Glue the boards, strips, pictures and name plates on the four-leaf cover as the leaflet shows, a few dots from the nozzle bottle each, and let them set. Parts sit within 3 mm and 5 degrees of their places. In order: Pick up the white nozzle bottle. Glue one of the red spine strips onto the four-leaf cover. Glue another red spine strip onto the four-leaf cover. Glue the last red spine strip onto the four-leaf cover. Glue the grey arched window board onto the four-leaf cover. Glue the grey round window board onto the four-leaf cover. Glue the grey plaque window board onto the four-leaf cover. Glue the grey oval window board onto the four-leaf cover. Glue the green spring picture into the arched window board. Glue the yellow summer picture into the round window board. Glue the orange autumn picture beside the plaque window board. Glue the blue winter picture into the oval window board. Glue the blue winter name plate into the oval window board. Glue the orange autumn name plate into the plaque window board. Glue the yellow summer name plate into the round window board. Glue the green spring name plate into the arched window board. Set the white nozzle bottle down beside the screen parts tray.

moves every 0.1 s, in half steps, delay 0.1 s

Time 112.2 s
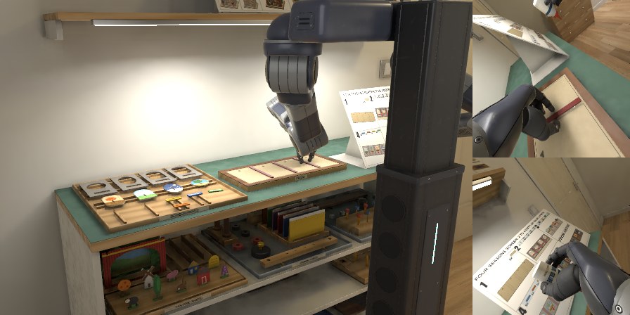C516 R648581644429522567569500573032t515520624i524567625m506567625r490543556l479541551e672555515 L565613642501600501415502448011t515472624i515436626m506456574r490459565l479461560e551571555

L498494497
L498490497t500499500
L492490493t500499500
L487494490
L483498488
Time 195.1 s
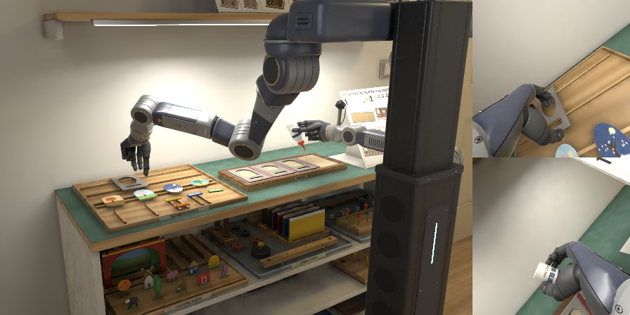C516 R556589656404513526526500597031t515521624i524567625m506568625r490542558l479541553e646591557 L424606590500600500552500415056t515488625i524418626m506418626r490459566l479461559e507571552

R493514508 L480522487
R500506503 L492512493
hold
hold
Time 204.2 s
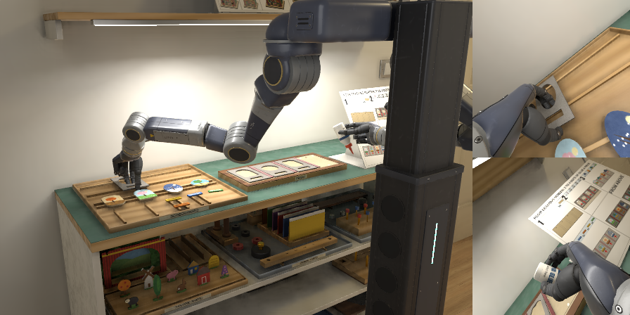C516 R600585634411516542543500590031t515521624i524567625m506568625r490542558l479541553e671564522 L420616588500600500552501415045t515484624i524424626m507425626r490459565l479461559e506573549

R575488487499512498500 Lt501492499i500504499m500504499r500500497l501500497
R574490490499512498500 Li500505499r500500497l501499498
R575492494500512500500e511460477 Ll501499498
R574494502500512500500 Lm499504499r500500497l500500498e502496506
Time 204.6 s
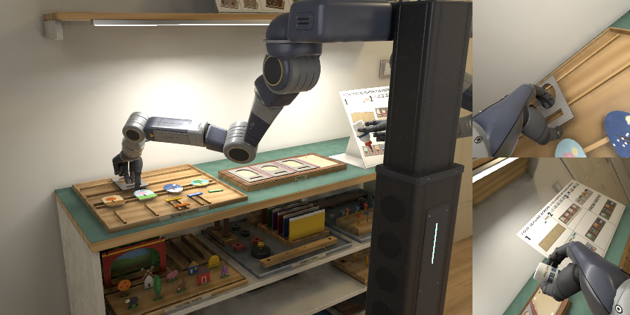C516 R617583633415517550551500586031t515521624i524567625m506568625r490542558l479541553e675553516 L420616588500600500552501415044t515484624i524425625m507425625r490459561l479460555e506573549

R574496510500514500500 Lr500500497l500500498
R572496514500514500500 L502494499
R572498516500514500500 L502490499
R572498516500514500500 L500484500r500499499l500499499
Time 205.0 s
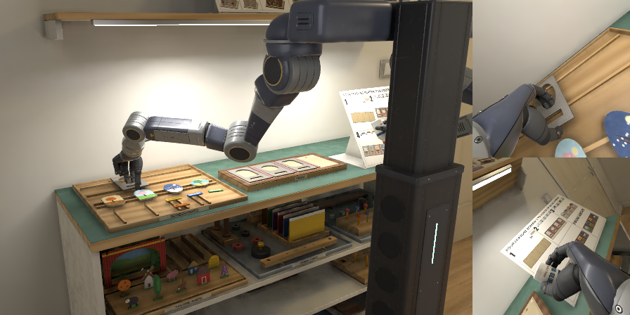C516 R631582635420517557558500581031t515521624i524567625m506568625r490542558l479541553e676549515 L420616588500600500552501415044t515484624i524425625m506425625r490459559l479460553e506573550

R575498517503514500500 L502480499
R572496516503514500500 L500476497
R572496516500514500500 L500476497
R565498514500514500500e498504501 L500478497
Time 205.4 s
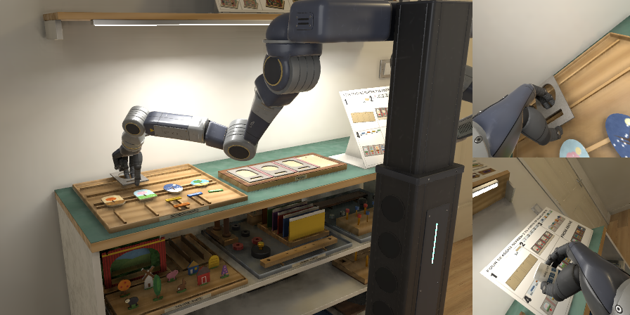C516 R650582640427517566567500574031t515521624i524567625m506568625r490542558l479541553e678546516 L420611588499600500552501415044t515484624i524425625m506425625r490459558l479459552e505572551

R557498513500512500500 L502480499
R543498508500510500500 L502484499
R531498505500506500500 L500490497
R517498502500504500500 L499494498
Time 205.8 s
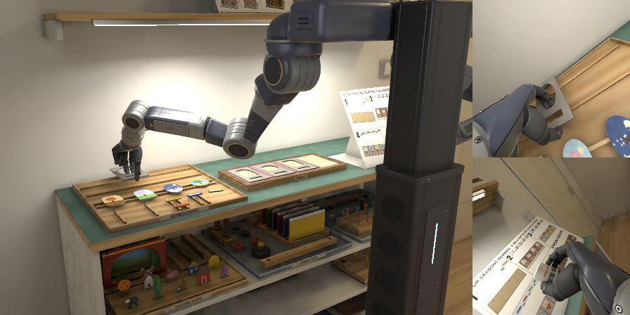C516 R660581643432517571572500569031t515521624i524567625m506568625r490542558l479541553e679546517 L420607588500600500552501415044t515484624i524425625m506425625r490459558l479459552e505571551

hold
hold
hold
hold
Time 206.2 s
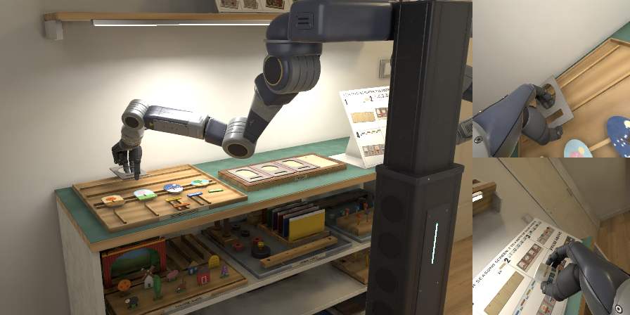C516 R660581643432517571573500569031t515521624i524567625m506568625r490542558l479541553e679547517 L420607588500600500552501415044t515484624i524425625m506425625r490459558l479459552e505571551

hold
R499500498
hold
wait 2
L517496500
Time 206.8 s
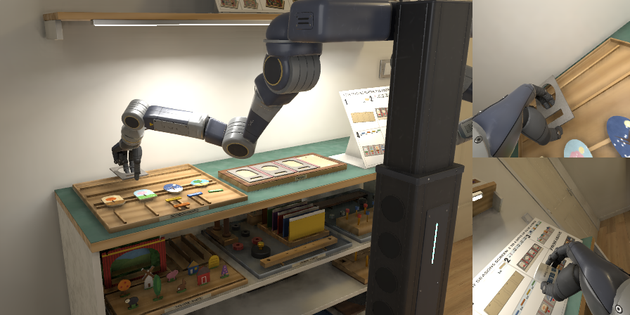C516 R660582643432517572573500569031t515521624i524567625m506568625r490542558l479541553e678547517 L420607588500600500552501415044t515484624i524425625m506425625r490459558l479459552e505571551

R500498497 L536492501
L554488505
L569486509
L577484510e560524498
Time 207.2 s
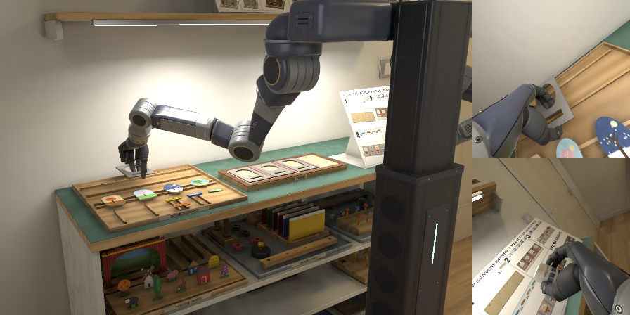C516 R660581643432517572573500569031t515521624i524567625m506568625r490542558l479541553e678547517 L429605589499600501552501415044t515484624i524425625m506425625r490459558l479459552e514575551

L580486513
L580492518
L579496523
L579498526
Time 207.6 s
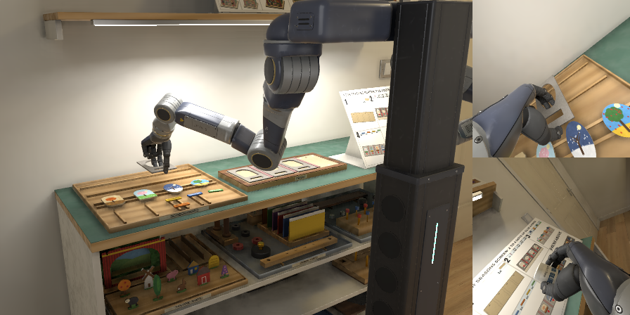C516 R660582643432517572573500569031t515521624i524567625m506568625r490542558l479541553e678547517 L447603593499600501552501415044t515484624i524425625m506425625r490459558l479459552e528581547

L579500526
L577500527499500498500e547512480
L577498527
L577498527
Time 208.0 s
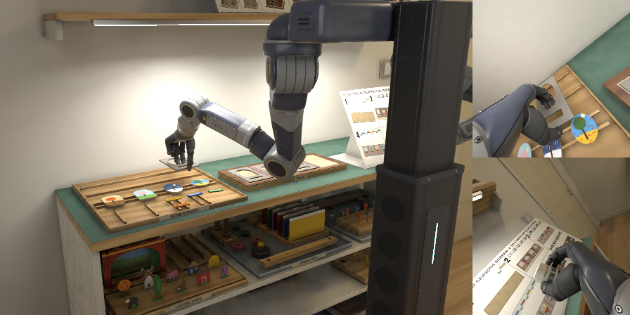C516 R660581643432517572573500569031t515521624i524567625m506568625r490542558l479541553e678547517 L464603600499600500552501415044t515484624i524425625m506425625r490459558l479459552e538584542

L576500526
L576500526
L577500527e533506478
L577500527
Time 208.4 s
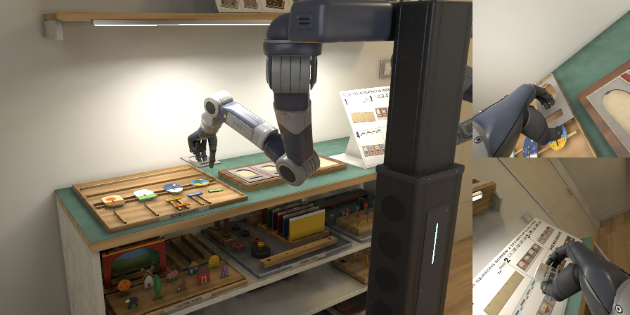C516 R660582643432517571573500569031t515521624i524567625m506568625r490542558l479541553e678547517 L482603606499600500552500415044t515484624i524425625m506425625r490459558l479459552e545587536

L577500527
L576500526
L576500526
L577498527
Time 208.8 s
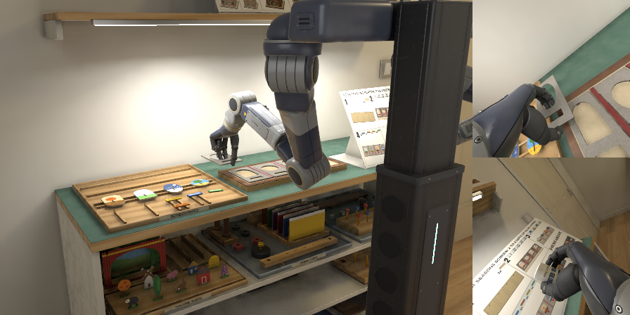C516 R660582643432517571573500569031t515521624i524567625m506568625r490542558l479541553e678547517 L499603612500600500552500415044t515484624i524425625m506425625r490459558l479459552e550587532

L577498527e526494495
L579500526
L579500526
L577500527
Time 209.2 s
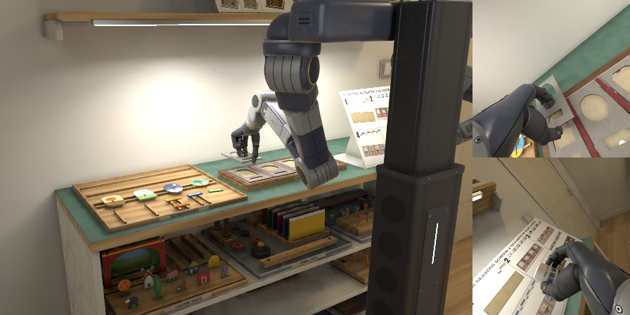C516 R660582643432517571573500569031t515521624i524567625m506568625r490542558l479541553e678547517 L517603619500600500552500415044t515484624i524425625m506425625r490459558l479459552e555586531

L577500527
L577500527
L576500526e529484509
L576500526
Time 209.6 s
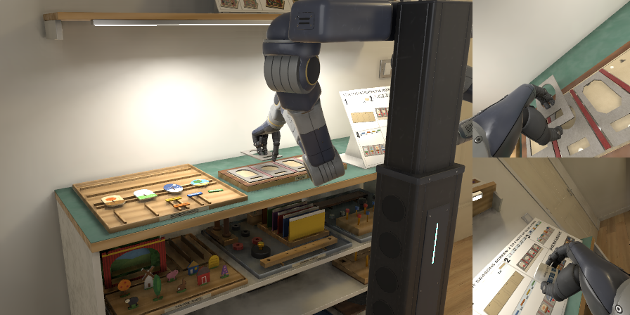C516 R660582643432517572573500569031t515521624i524567625m506568625r490542558l479541553e678547517 L534604625500600500552500415044t515484624i524425625m506425625r490459558l479459552e561583532

L577500527
L577498527
L576498526502500499500
L578498524
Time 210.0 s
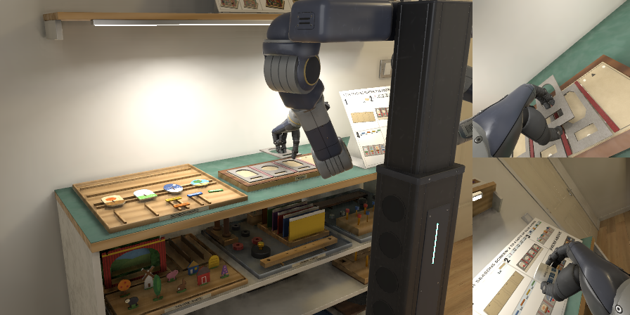C516 R660582643432517572573500569031t515521624i524567625m506568625r490542558l479541553e678547517 L549604631500600500552500415044t515484624i524425625m506425625r490459558l479459552e565580535

L578500524
L578504524e529470519
L577510520
L568518512
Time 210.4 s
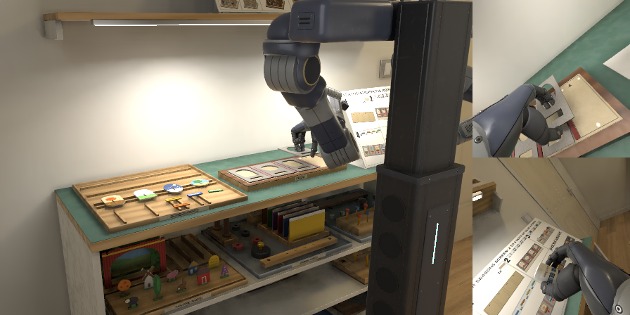C516 R660582643432517572573500569031t515521624i524567625m506568625r490542558l479541553e678547517 L569605637500600500552500415044t515484624i524425625m506425625r490459558l479459552e572573539

L556526506
L543524501
L530516497
L515508496
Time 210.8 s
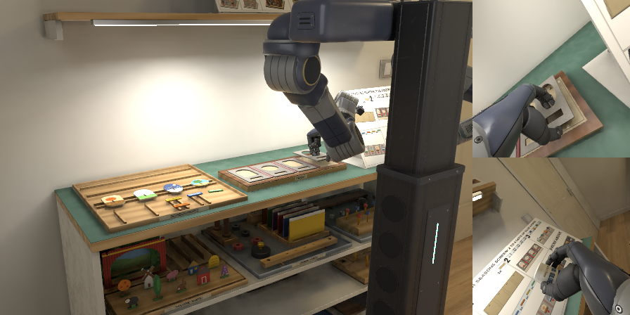C516 R660582643432517572573500569031t515521624i524567625m506568625r490542558l479541553e678547517 L581610639500600500553500415044t515484624i524425625m506425625r490459558l479459552e573571540

L503502498
hold
hold
hold
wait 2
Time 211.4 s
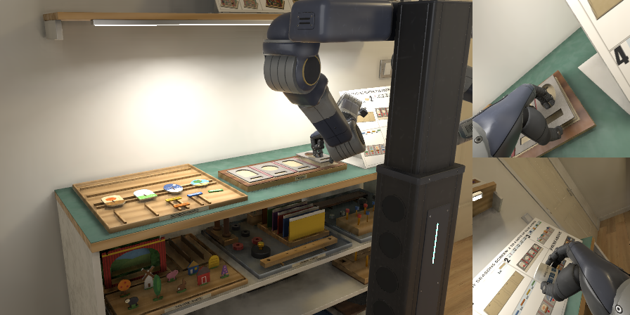C516 R660582643432517571573500569031t515521624i524567625m506568625r490542558l479541553e678547517 L582611639500600500552500415044t515484624i524425625m506425625r490459558l479459552e573571540

L496498495
hold
L498500497
hold
L499498498
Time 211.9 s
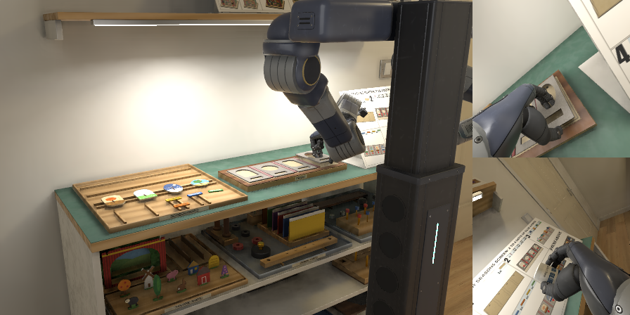C516 R660582643432517571573500569031t515521624i524567625m506568625r490542558l479541553e678547517 L581611639500600500552500415044t515484624i524425625m506425625r490459558l479459552e573571540

hold
L500500500498498501500
L500502500496498501500
L500504500494498499500
L501504502494498499500
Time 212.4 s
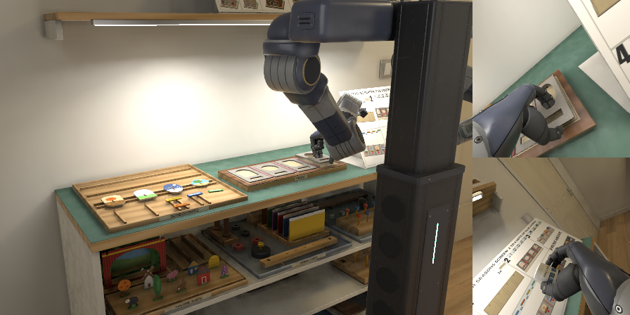C516 R660582643432517571573500569031t515521624i524567625m506568625r490542558l479541553e678547517 L582611639500600498553499415044t515484624i524425625m506425625r490459558l479459552e573570542

L501502502496498501500
L500500500496500501500
L499500498
hold
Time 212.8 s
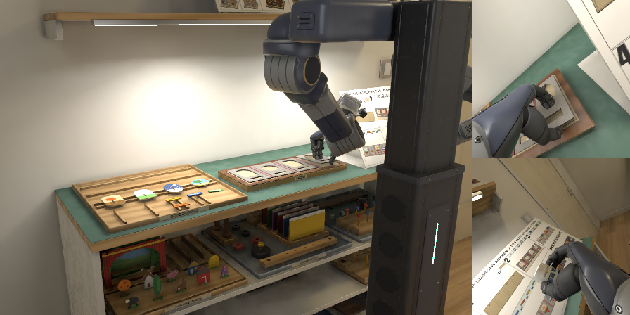C516 R660582643432517571573500569031t515521624i524567625m506568625r490542558l479541553e678547517 L582612639500600494554495416044t515484624i524425625m506425625r490459558l479459552e574568544

hold
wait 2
L500500497
L499502496
hold
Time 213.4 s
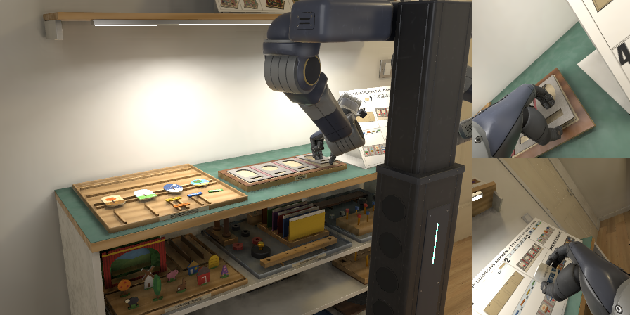C516 R660582643432517571573500569031t515521624i524567625m506568625r490542558l479541553e678547517 L582612639500600494554495416044t515484624i524425625m506425625r490459558l479459552e574568544

hold
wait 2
Lt501496500i500502500m500502499
Lt500499500i500500501m500501500
Lt500502500i500498500m500498500
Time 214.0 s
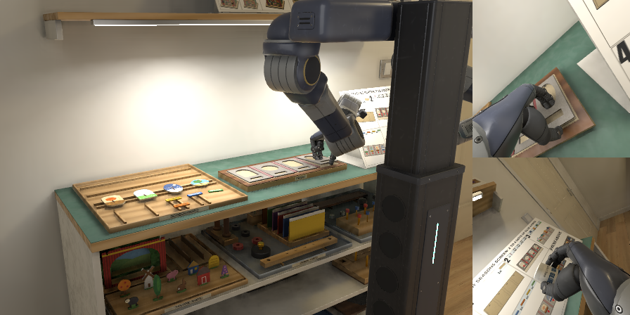C516 R660582643432517571573500569031t515521624i524567625m506568625r490542558l479541553e678547517 L582613639500600494554495416045t515485624i524425625m507425625r490459558l479459552e574568544

L499500498t500503500i500497500m500497500
L499500498500498500500t500504500i500496500m500495500
Lt500504500i500494500m500494500r500500502l500500502
Lt500502500i500494500r500500503l500500503
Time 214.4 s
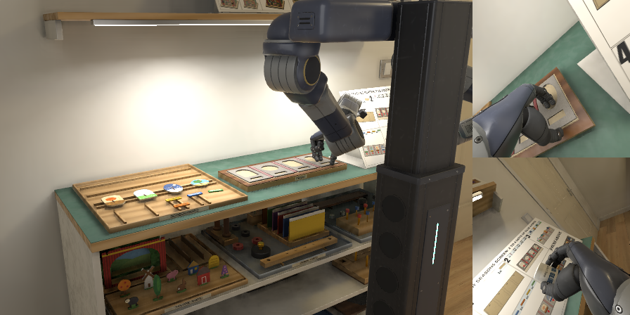C516 R660582643432517571573500569031t515521624i524567625m506568625r490542558l479541553e678547517 L582613639500600494555496416052t515488624i524422625m507420625r490459558l479459553e574568544

Li500494500r500501504l500501503
Lr500500502l500500503
Li500497500r500500502l500500502
Lr500500502l500500502
hold
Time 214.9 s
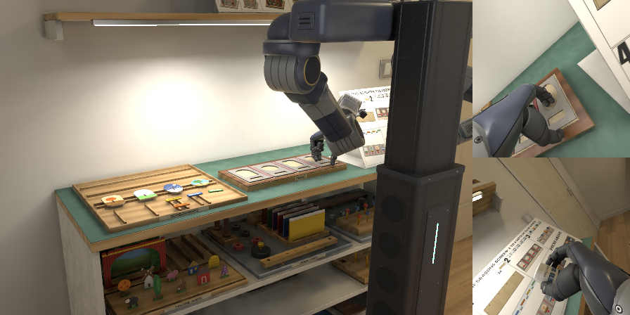C516 R660582643432517571573500569031t515521624i524567625m506568625r490542558l479541553e678547517 L582613639500600494555496416057t515489624i524417625m507418625r490459562l478459557e574568544

Lr500500502l500500501
Lr500501503l501501502
Li500499500
Li500501500
hold
L499496498
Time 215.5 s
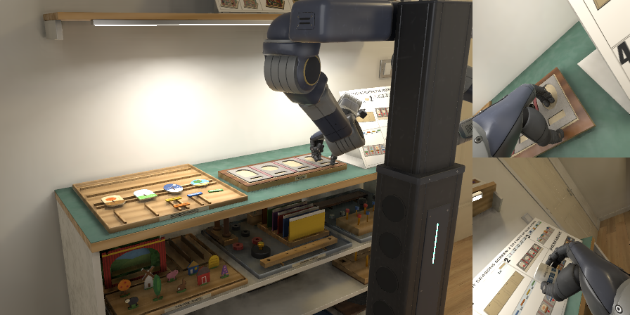C516 R660582643432517571573500569031t515521624i524567625m506568625r490542558l479541553e678547517 L582613639500600494555496416057t515489624i524417625m507418625r490460566l479461559e574568544

L499488498
L495484506502502499500i500501500
L488488517504502499500
L481494524504502499500
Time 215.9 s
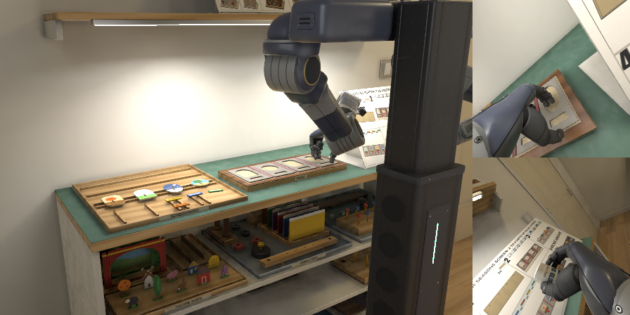C516 R660582643432517571573500569031t515521624i524567625m506568625r490542558l479541553e678547517 L581610641500600496554497416056t515489624i524417625m507418625r490460566l479461559e573567545

L480498527504502499500
L480498527504502499500
L483500525504502499500
L486504518504502499500
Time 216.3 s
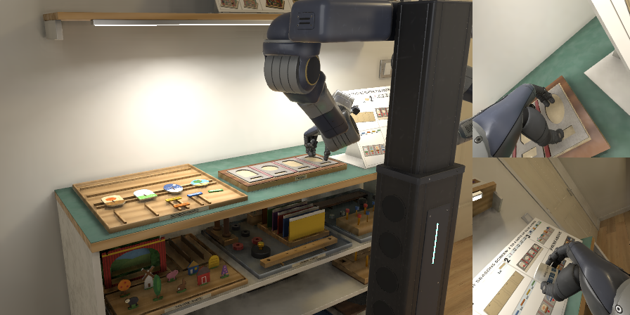C516 R660582643432517571573500569031t515521624i524567625m506568625r490542558l479541553e678547517 L577610648500600498553499415056t515489624i524418625m507418625r490460566l479461559e571566549

L492508506
L497508500
hold
hold
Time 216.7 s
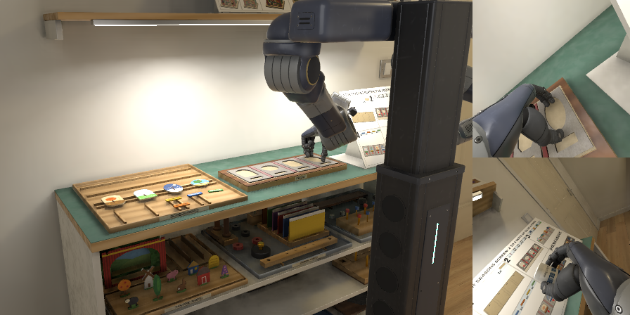C516 R660582643432517571573500569031t515521624i524567625m506568625r490542558l479541553e678547517 L576612649500600499552499415056t515489624i524418625m507418625r490460566l479461559e570566550

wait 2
L499500496
hold
L499502498
L499504498
Lt500499500
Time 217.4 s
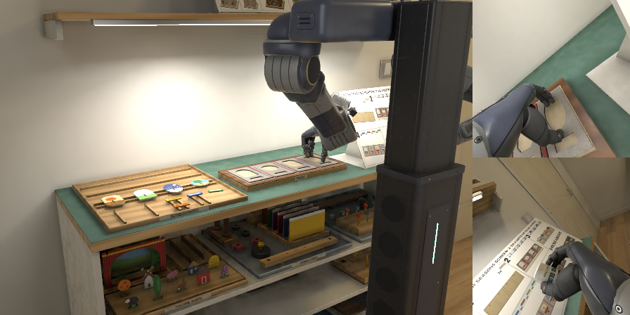C516 R660582643432517571573500569031t515521624i524567625m506568625r490542558l479541553e678547517 L576612649501600500552499415057t515489624i524418625m507418625r490460566l479461559e570566550

hold
hold
Lt500498500
L498504497501500502500
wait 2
R496498498504498495500e493510498 L498494497t501507500i500492500m500491500
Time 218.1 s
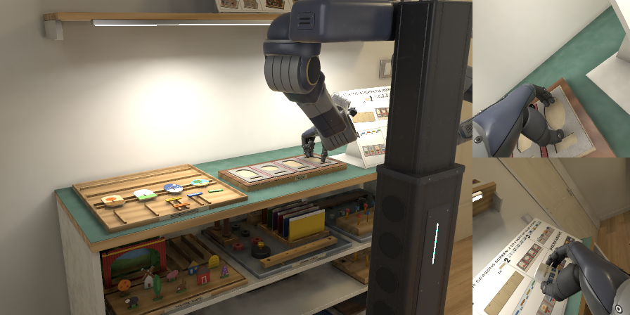C516 R660582643432517571573500569031t515521624i524567625m506568625r490542558l479541553e678547517 L576612649500600500552500415057t515489624i524418625m507418625r490460566l479461559e570566550

R493496498506496491500 L493484498t501516500i500486500m500485500
R491494494509496486500e488516494 L489470498i500486500
R490494493512494479500 L484464495t500509500i500492500
R488492491515492476500 L473466487
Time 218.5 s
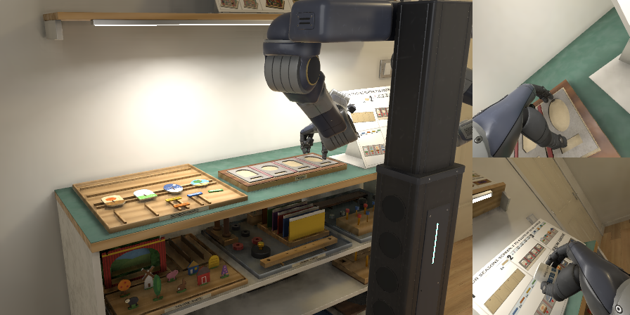C516 R659581643432520570569487571031t515521624i524567625m506568625r490542558l479541553e676550516 L574607649500600500552500415086t516505624i524403625m507403625r490460566l479461559e570566549

R487492492515492476500 L462474483
R485494494515492476500e486520498 L457484479t500499500
R486494495514492475500e482524496 L456492478
R488492494514492475500 L456496478
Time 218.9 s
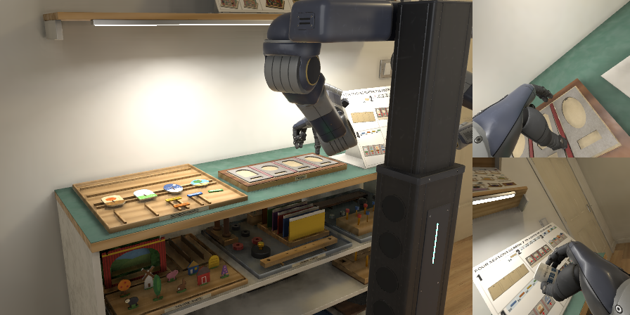C516 R656580642432524569562469572031t515521624i524567625m506568625r490542558l479541553e674553515 L566603646500600500552500415086t515504624i524403626m507403625r490460566l479461559e569569547

R487492492515492476500 L456498478
R487494492515492476500 L456496478
R486492495515492476500 L455496476
R486492495514492475500 L455496476
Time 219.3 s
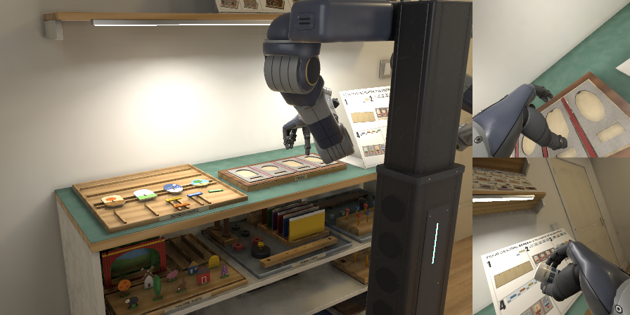C516 R653579641433530568548449571031t516521624i524567625m506568625r490542558l479541553e672556515 L555603641500600500552500415086t515504624i524403626m507403625r490460566l479461559e566575543

R485492494514492475500 L455496476
R487492492515492476500 L456496478
R487492492515492476500 L456496478e494510489
R485494494515492476500 L458496477
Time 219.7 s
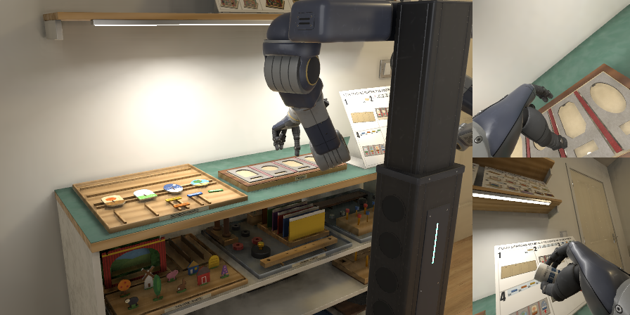C516 R650578640435536567533434567031t516521624i524567625m506567625r490542558l479541553e671557516 L545602636500600500552500415086t515504624i524403626m507403625r490460566l479461559e564578540

R485494494515492476500 L458496477
R488492494514492475500 L455496476
R487492492514492475500 L455496476
R485492494515490476500e492514503 L456496478
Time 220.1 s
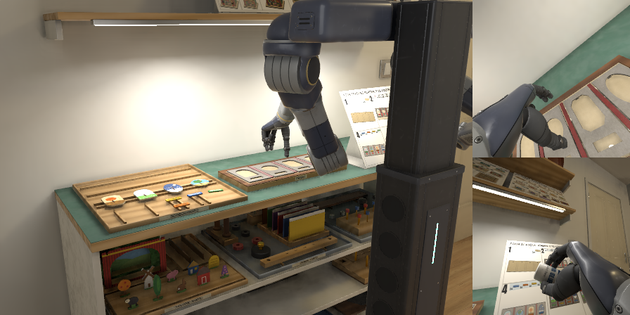C516 R648577639438541567515422561031t516521624i524567625m506567625r490542558l479541553e671558516 L536601632500600500552500415086t515504624i524403626m507403625r490460566l479461559e561581538

R485492494515492476500e485522504 L456496478
R487494492514492475500 L458496477
R487494492514492475500 L457496475
R487494492515492476500 L457496475
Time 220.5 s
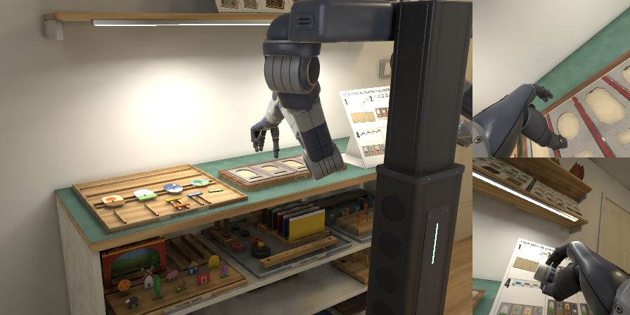C516 R645576638442545568496415553031t516521624i524567625m506567625r490542558l479541553e670560517 L526601627500600500552500415086t515504624i524403626m507403625r490460566l479461559e558583536

R485492494515492476500 L456496478
R485492494515492476500 L456496478
R485494494515492476500 L455496476
R483496490515490476500 L455498476e493504498
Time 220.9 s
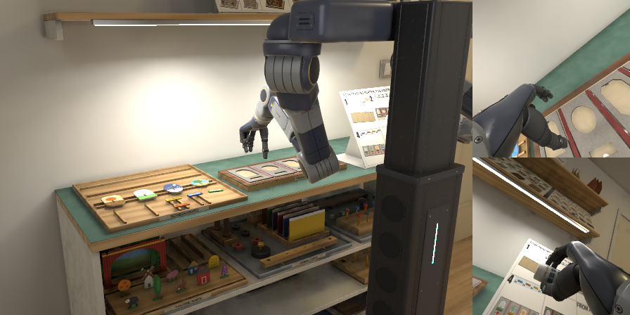C516 R642575638446547570480412543031t516521624i524567625m506567625r490542558l479541553e670561518 L518600623500600500552500415086t515504624i524403626m507403625r490460566l479461559e556584535

R482498489516488478500 L457498475
R482500489517486480500 L458498474
R479504488519486481500e497512510 L458498474
R478506487517486482500 L457500472
